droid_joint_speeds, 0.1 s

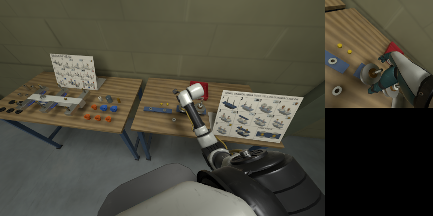R joints 14 21 101 3 -82 29, 499 -386 114, 0 0 -100, 89 -46 0, 96, tips 15 -8 124, 24 103 125, 6 102 125, -10 40 66, -21 40 59. Torso joints 443. Base. Head -22 50. Camera 63 -33 692, 59 -24 -77, -37 -93 0

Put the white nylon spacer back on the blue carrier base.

[0.16, 0.05, 0.16, 0.06, -0.31, -0.02, 0.00, 0.000, 0.000, 0.000, 0.000, 0.000, 0.000, 0.000, 0.000, 0.000, 0.000, 0.000, 0.000, 0.000, 0.000, 0.000, 0.000, 0.000, 0.000, 0.00, 0.00, 0.00]
